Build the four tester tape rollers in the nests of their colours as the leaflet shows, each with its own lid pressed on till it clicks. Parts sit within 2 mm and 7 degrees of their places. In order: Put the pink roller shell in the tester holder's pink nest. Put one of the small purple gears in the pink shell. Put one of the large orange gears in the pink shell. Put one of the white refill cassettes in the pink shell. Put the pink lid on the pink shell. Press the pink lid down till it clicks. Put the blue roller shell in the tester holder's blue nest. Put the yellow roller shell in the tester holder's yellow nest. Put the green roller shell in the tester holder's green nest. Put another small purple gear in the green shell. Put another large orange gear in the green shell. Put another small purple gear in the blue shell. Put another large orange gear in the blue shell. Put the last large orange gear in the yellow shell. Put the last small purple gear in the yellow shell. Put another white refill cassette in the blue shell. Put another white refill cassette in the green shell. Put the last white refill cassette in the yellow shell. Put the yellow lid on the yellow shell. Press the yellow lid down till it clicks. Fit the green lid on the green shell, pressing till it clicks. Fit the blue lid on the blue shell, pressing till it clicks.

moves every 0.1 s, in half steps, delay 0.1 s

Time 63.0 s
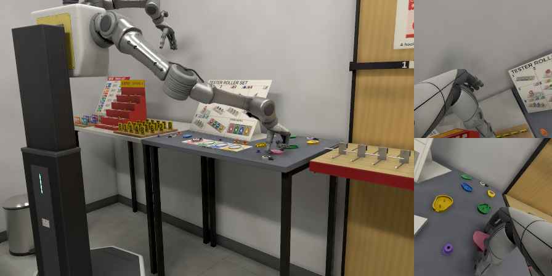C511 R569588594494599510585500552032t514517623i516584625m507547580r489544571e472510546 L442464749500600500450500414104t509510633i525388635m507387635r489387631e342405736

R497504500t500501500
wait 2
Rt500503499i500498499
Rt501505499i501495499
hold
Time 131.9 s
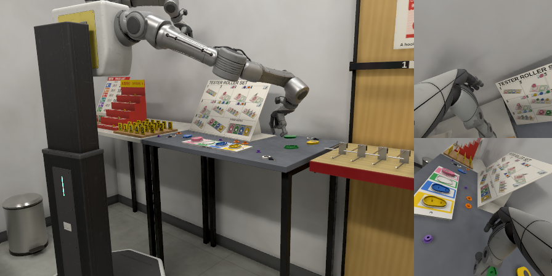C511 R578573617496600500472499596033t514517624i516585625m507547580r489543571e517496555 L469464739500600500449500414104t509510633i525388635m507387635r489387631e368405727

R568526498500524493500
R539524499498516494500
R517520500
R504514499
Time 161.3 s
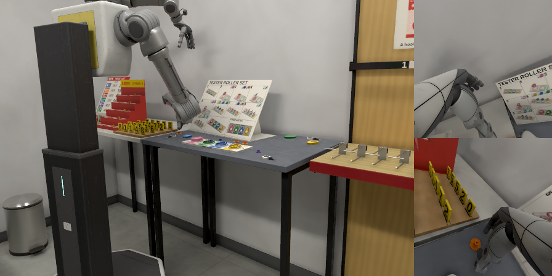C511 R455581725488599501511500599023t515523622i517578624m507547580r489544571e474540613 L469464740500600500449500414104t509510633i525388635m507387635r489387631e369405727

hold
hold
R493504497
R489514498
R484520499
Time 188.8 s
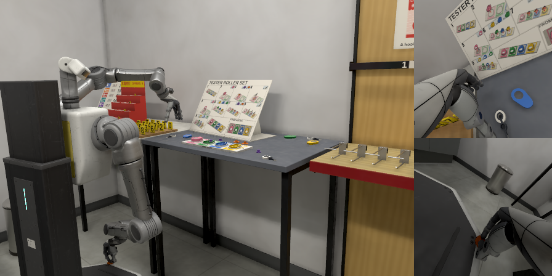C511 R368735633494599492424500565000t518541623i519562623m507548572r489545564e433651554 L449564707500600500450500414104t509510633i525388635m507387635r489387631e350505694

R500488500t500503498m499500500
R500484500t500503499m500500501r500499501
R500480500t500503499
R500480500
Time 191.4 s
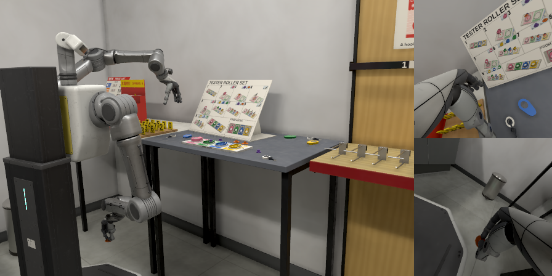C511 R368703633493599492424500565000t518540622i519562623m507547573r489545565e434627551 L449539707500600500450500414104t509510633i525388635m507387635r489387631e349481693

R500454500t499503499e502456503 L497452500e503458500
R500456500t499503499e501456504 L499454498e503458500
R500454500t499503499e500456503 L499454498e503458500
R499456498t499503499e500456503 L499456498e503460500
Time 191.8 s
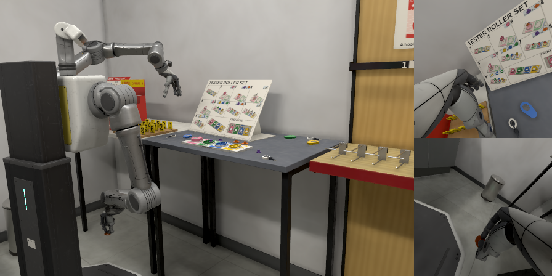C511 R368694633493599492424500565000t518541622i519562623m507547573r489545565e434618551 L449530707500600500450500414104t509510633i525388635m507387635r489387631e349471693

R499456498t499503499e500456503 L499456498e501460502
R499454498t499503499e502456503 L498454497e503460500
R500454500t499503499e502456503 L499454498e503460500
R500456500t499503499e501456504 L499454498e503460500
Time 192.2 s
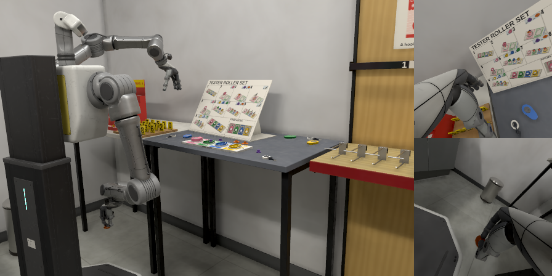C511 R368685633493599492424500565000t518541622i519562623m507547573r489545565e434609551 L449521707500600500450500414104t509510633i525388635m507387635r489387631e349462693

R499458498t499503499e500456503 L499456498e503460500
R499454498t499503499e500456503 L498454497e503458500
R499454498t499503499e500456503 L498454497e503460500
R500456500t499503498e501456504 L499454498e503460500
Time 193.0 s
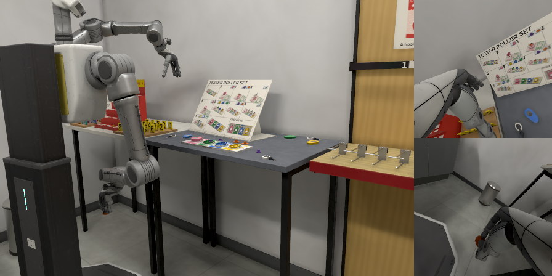C511 R368667633493599492424500565000t518541622i519562623m507547573r489545565e434590551 L449503707500600500450500414104t509510633i525388635m507387635r489387631e349444693

R499458498t499503499e500456503 L498456497e503460500
R500456500t499503499e501456504 L499456498e503458500
R499454498t499503499e502456503 L499456498e503458500
R499454498t499503499e502456503 L499454498e503460500
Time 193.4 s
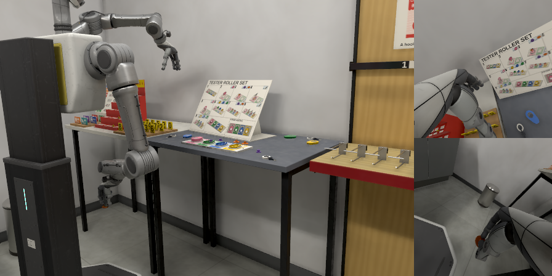C511 R368658633493599492424500565000t518541622i519562623m507547573r489545565e434581551 L449494707500600500450500414104t509510633i525388635m507387635r489387631e349435693

R499456498t499503499e500456503 L498454497e501460502
R500456500t499503499e500456503 L496454498e501460502
R499454498t499503499e502456503 L497452500e503460500
R499454498t499503499e502456503 L499454498e503460500
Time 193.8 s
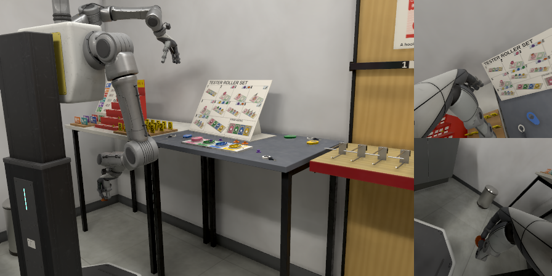C511 R368649633493599492424500565000t518541622i519562623m507547573r489545565e434572551 L449485707500600500450500414104t509510633i525388635m507387635r489387631e349426693

R499456498t499503499e501456504 L500456497e503460500
R500456500t499503499e501456504 L498456497e503460500
R500456500t499503499e501456504 L498454497e503460500
R499456498t499503499e501456504 L498454497e503460500
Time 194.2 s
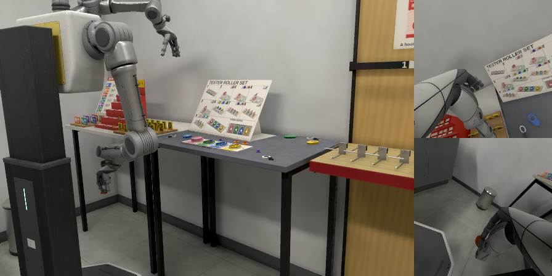C511 R368640633493599492424500565000t518541622i519562623m507547573r489545565e434563551 L449476707500600500450500414104t509510633i525388635m507387635r489387631e349417693

R499460498t499503499e501456504 L499458498e504462502
R499464498t499503499e499456506 L499464498e504464502
R499472498t499503499e499462506 L499472498e504470502
R499480498t499503498e499476506 L498480497e504480502
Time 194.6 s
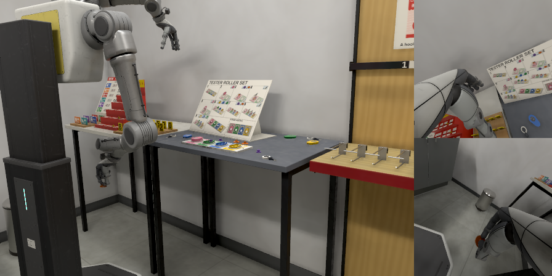C511 R368632633493599492424500565000t518541623i519562623m507547573r489545565e434554551 L449467707500600500450500414104t509510633i525388635m507387635r489387631e349408694

R499486498t499503498e500488503 L498486497e503492500
Rt499503499e501496502
Rt499503499
Rt499503499
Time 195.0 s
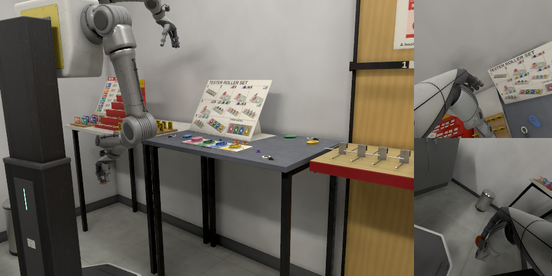C511 R368629633493599492424500565000t518541622i519562623m507547573r489545565e434551551 L449465707500600500450500414104t509510633i525388635m507387635r489387631e349405694

Rt499503499
Rt499503499
R502498499t499503499
R505494496t499503499
R511488495t499503499
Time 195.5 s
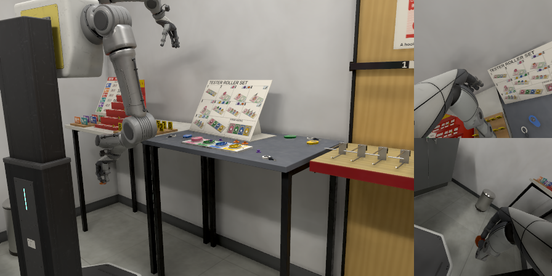C511 R368629633493599492424500565000t518541622i519562623m507547573r489545565e434551551 L449465707500600500450500414104t509510633i525388635m507387635r489387631e349405694

R523480491500502500500t499503499 L499498498
R533472488500504500500t499503499
R547464483500506500500t499503499
R555456480500506500500t499504498i501496499
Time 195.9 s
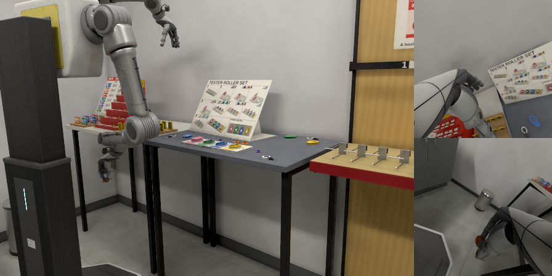C511 R373625631493599492425500566000t518541622i519562623m507547573r489545565e438550548 L449465707500600500450500414104t509510633i525388635m507387635r489387631e349405694

R564448476500508500500t499505498m500500499r500501499
R571444476498508501500t499505498i501495499m500500498r500501498
R573442475498508501500t499506498i501495498m500500497r500501497
R574442473499508498500t499507497i501494497r500501497
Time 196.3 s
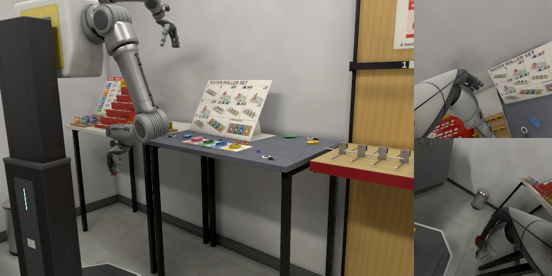C511 R385615627492599493429500570000t518541622i519562624m507548572r489545564e449546540 L449465707500600500450500414104t509510633i525388635m507387635r489387631e349405694

R574442473499508498500t499507497m500501498
R574442473500508500500t499507497m500501498r500501498
R573442475500508500500t499507497e554460461
R573442475498510501500t499507497
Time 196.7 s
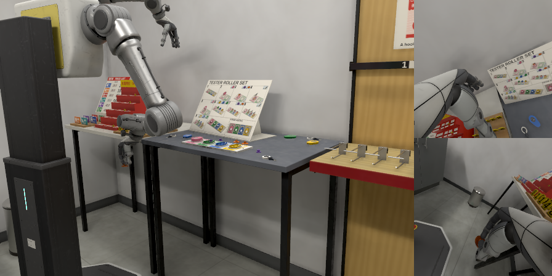C511 R401603622492599493433500574000t518541622i520562624m507548569r489546561e461539531 L449465707500600500450500414104t509510633i525388635m507387635r489387631e349405694

R574440476497510500500t499507497
R576440475499508498500t499507497
R573442475500508500500t499507497
R573444475500508500500t499507497
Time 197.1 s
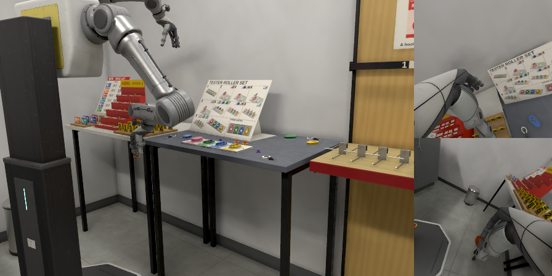C511 R417591617492599494438500578000t518541622i519562624m507549568r489547560e472529522 L449465707500600500450500414104t509510633i525388635m507387635r489387631e349405694

R574446476500508500500t499507497
R576450479499508498500t499507497
R577458484497510500500t499507497
R579464487498510501500t499507497
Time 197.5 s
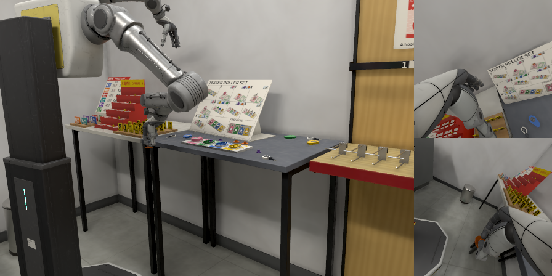C511 R433580612491599494443500582000t518541622i519562624m507549568r489547560e483515515 L449465707500600500450500414104t509510633i525388635m507387635r489387631e349405694

R581474489500510500500t499506498
R583480492500510500500t499504498i500496498
R584484494500510500500t499503499i500498499m500499502r500499502
R585486495499510498500t499503499m500499503r500498503
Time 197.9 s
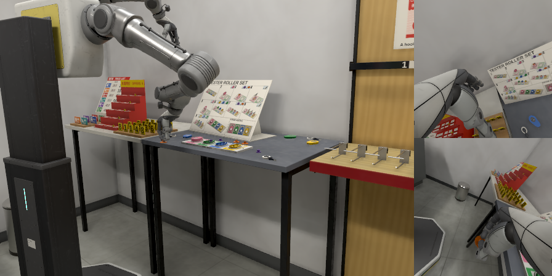C511 R450575610490599494449500586000t518541622i519562624m507549568r489547560e492500511 L449465707500600500450500414104t509510633i525388635m507387635r489387631e349405694

R578490495499510498500t499503499m500499503r500498503e522450496
R569490497500510500500t499503499i500497499m500500503r500499502
R556492496500508500500t499503499r500500502
R548492498500506497500t499503499
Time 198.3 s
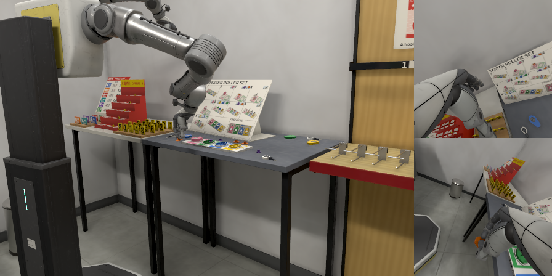C511 R466572609490599495455500589000t518541622i519562624m507547572r489545563e497489510 L449465707500600500450500414104t509510633i525388635m507387635r489387631e349405694

R530494498500504497500t499503499
R519496499t499503499
Rt499503499
Rt499503499
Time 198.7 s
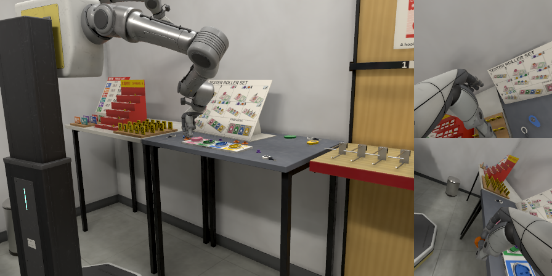C511 R474571609490599496458500591000t518541622i519562624m507548573r489545565e499484511 L449465707500600500450500414104t509510633i525388635m507387635r489387631e349405694

Rt499503499
Rt499503499
Rt499503499
Rt499503499
R496496498t499503499
R494496499t499503499i501496498
Rt499503499
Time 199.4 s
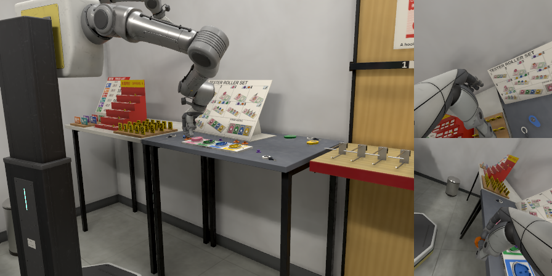C511 R474571609491599496458500591000t518541622i519562624m507548573r489545565e499484511 L449465707500600500450500414104t509510633i525388635m507387635r489387631e349405694

Rt499503499
Rt499503499
Rt499503499
Rt499504499 B503500500
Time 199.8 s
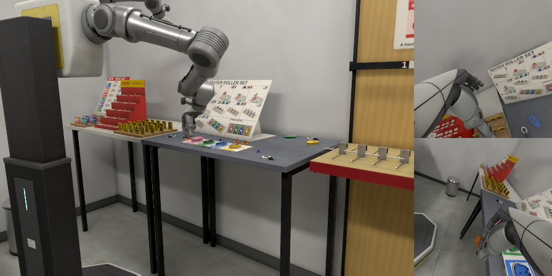C511 R474571609491599496458500591000t518541622i519561624m507548573r489545565e499484511 L449465707500600500450500414104t509510633i525388635m507387635r489387631e349405694

Rt499504499 B511500500
Rt499504499 B522500500
Rt499504498 B532500500
R502502506498500501500t499504498 B541501499
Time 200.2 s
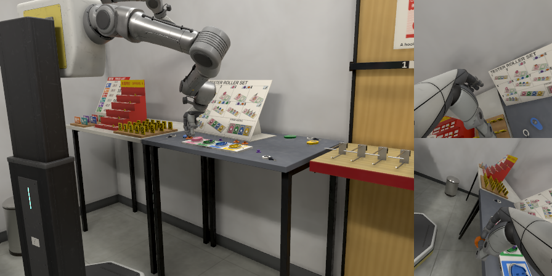C511 R477571613491600496458500591000t518541623i519561624m507548573r489545565e501484514 L452464711500600500450500414104t509510633i525388635m507387635r489387631e352405698

Rt499503498 B547501499
Rt499503499 B549501499
Rt499504499 B547500500
Rt499504499 B542500500
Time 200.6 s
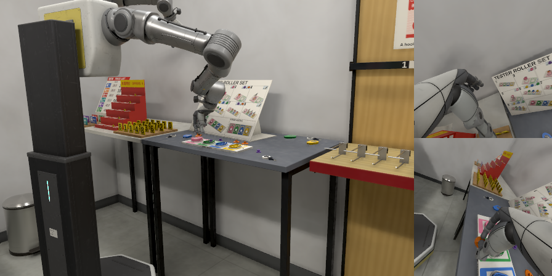C511 R487572631490599495458500591000t518541623i519561624m507548573r489545565e510484530 L463465729500600500450499414104t509510633i525388635m507387635r489387631e361405714

Rt499504499 B535500500
Rt499504499 B525501500
Rt499504499 B513501500
Rt499504498
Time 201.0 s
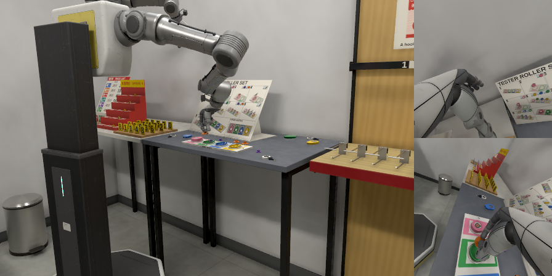C511 R493572642490599495458500591000t518541623i519561624m507548573r489545565e517483542 L469465740500600500449500414104t509510633i525388635m507387635r489387631e368405726

Rt499504498
Rt499504498
Rt499504498
Rt499504499
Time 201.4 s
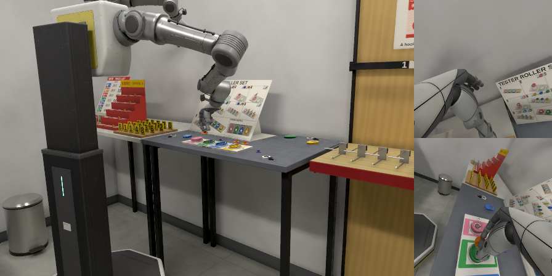C511 R493571641490599495458500591000t518541623i519561624m507548573r489545565e517483543 L468464739500600500449500414104t509510633i525388635m507387635r489387631e368405727

Rt499504499
Rt499504499i500497499
Rt499504498
R495496496t499504498
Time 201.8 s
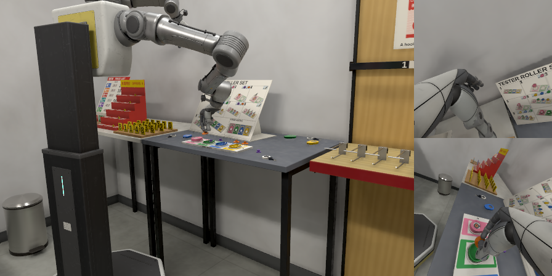C511 R493571642490599495458500591000t518541623i519562624m507548573r489545565e517484544 L469465740500600500450500414104t509510633i525388635m507387635r489387631e368405727

Rt499503498
Rt499503498i501496498
R500502500t499503499
R503504500t499503499
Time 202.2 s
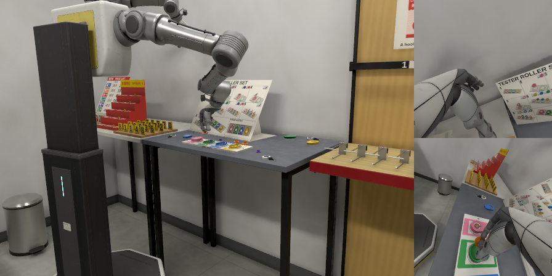C511 R493571642490599495458500591000t518541622i519562624m507548573r489545565e517484544 L469464740500600500449500414104t509510633i525388635m507387635r489387631e368405727

R504508499t499503499
R506510498t499503499
R506514498t499503499
R507516500t499503499
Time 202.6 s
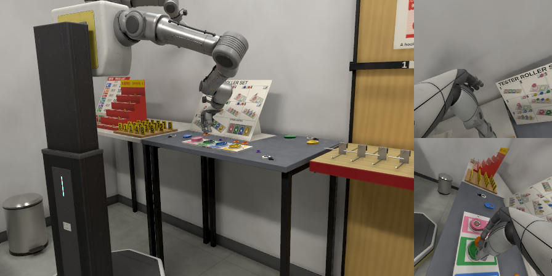C511 R495574642490599495458500591000t518541622i519562624m507548573r489545565e517484544 L468465740500600500449500414104t509510633i525388635m507387635r489387631e368405727

R504518499t499503499
R503516498t499503499
R499514498t499503499
R497510500t499504499
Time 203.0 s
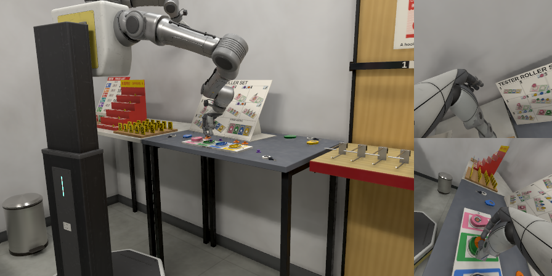C511 R496577642490599495458500591000t518541623i519561624m507548573r489545565e517486545 L469465740500600500449500414104t509510633i525388635m507387635r489387631e368405727

R497508500t499504499
Rt499504499
Rt499503498
Rt499503498
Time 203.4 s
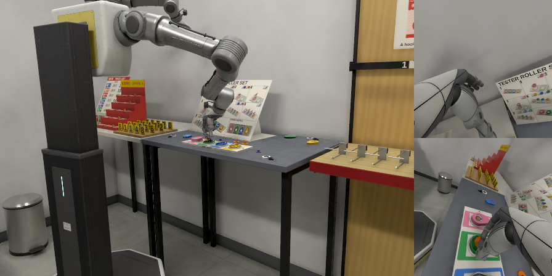C511 R496579642490599495458500591000t518541623i519561624m507548573r489545565e517487545 L469464740500600500449500414104t509510633i525388635m507387635r489387631e368405727

Rt499503498
Rt499504499
Rt499504499
Rt499504499
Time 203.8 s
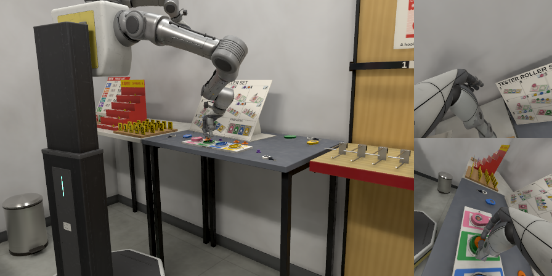C511 R496579642490599495458500591000t518541622i519561624m507548573r489545565e517487545 L469465740500600500449500414104t509510633i525388635m507387635r489387631e368405727

R497500500t499503499
Rt499503499
R498500501t499503499
R498502501t499504499
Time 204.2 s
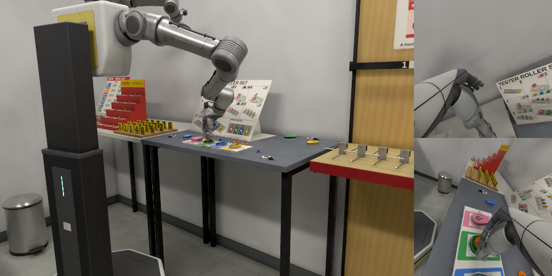C511 R496579642490599495458500591000t518541623i519561624m507548573r489545565e517488545 L469465740500600500449500414104t509510633i525388635m507387635r489387631e368405727

R497504500t499504499
R497506500t499504498
R497506500t499503498
R497508500t499504498
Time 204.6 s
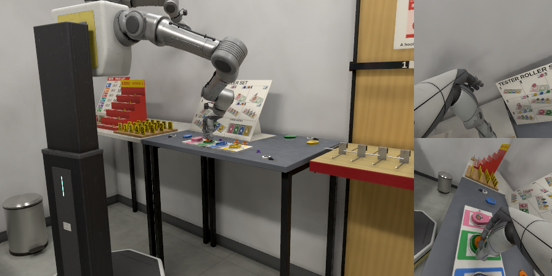C511 R496581642490599495458500591000t518541623i519561624m507548573r489545565e517488546 L469465740500600500449500414104t509510633i525388635m507387635r489387631e368405727

R497508500t499504499
R497506500t499504499
R497504500t499504499
Rt499504499
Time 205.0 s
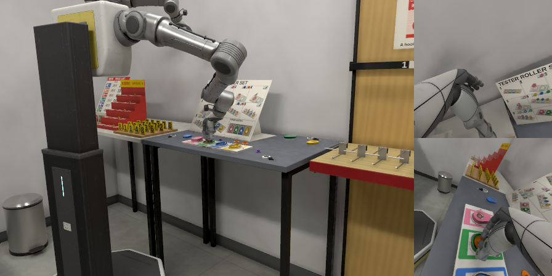C511 R496583642490599495458500591000t518541623i519561624m507548573r489545565e516490546 L469465740500600500449500414104t509510633i525388635m507387635r489387631e368405727

Rt499504499
Rt499504498
Rt499504498
Rt499503498i500497499
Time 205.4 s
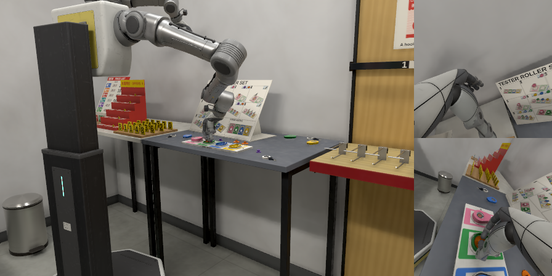C511 R496583642490599495458500591000t518541623i519561624m507548573r489545565e516490546 L469465740500600500449500414104t509510633i525388635m507387635r489387631e368405727

Rt500501500i500499500
Rt500500501i500501500
Rt500499500
Ri500502500
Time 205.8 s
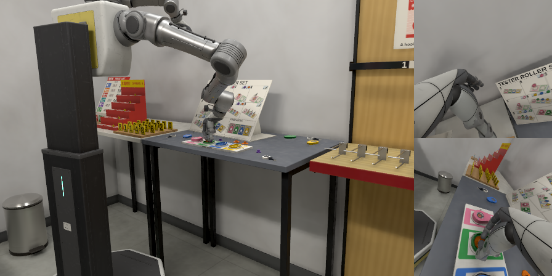C511 R496583642490599495458500591000t518541623i519561624m507548573r489545565e516490546 L469465740500600500449500414104t509510633i525388635m507387635r489387631e368405727

Rt499495499i499504500m500500502r500499503
Rt499493500i499507500m499499505r500499504
Rt499493500i499506500m499499506r500499505
Rm500500502
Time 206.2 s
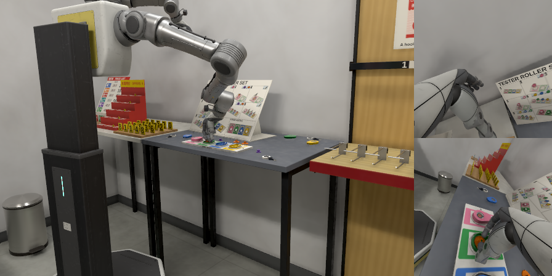C511 R496583642490599495458500591006t517535623i518567624m507547576r489544568e516490546 L469465740500600500449500414104t509510633i525388635m507387635r489387631e368405727

Rm500500502
Rm500500502r500500501
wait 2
R497496500
R497494500
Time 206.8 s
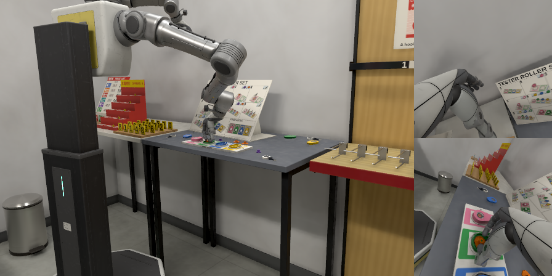C511 R496583642490599495458500591010t517532623i518570624m507546580r489544571e516490546 L469465740500600500449500414104t509510633i525388635m507387635r489387631e368405727

R499488498
R500484500
R504480502
R505476504
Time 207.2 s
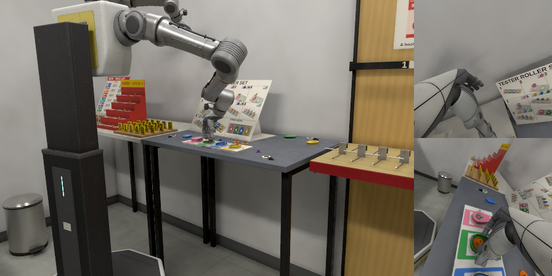C511 R497581642490599495458500591010t517532623i518570624m507546580r489544571e517489546 L469465740500600500449500414104t509510633i525388635m507387635r489387631e368405727

R508476504
R508480504
R505488504
R501494502
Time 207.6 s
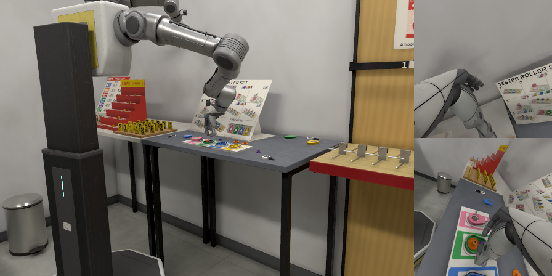C511 R499577643490599495458500591010t517532623i518570624m507546580r489544571e518486546 L469465740500600500449500414104t509510633i525388635m507387635r489387631e368405727

hold
hold
R502494506500504500500
R509492516500510500500t499497500i499503500
R521490536500522500500
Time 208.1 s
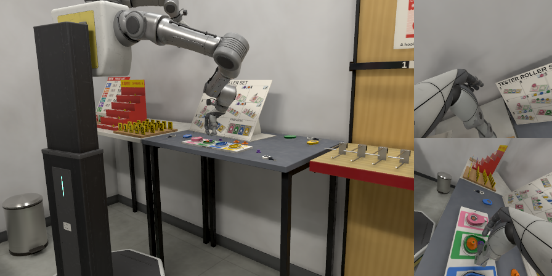C511 R500576644490599495459500591010t517532623i518570624m507546580r489544571e518485547 L469464740500600500449500414104t509510633i525388635m507387635r489387631e368405727

R534492554500532500500
R545496569500540500500i500501500
R549502578501546502500
R543512570500542500500
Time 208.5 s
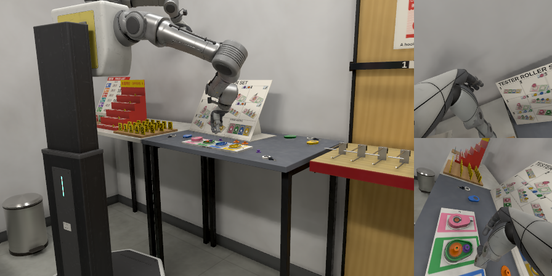C511 R506575654488599497478500598014t516529623i517573624m507547580r489544571e517492550 L468464740500600500450500414104t509510633i525388635m507387635r489387631e368405727

R533520553502532499500
R519522530500520497500
R508520514500510497500
R501516504
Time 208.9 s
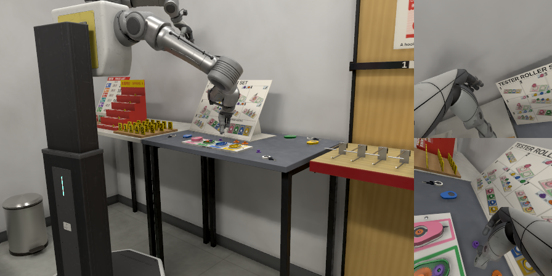C511 R514579666487599500501501600015t516529623i518573624m507547580r489544571e513505556 L469465740500600500449500414104t509510633i525388635m507387635r489387631e368405727

R498510501
hold
R497500500
hold
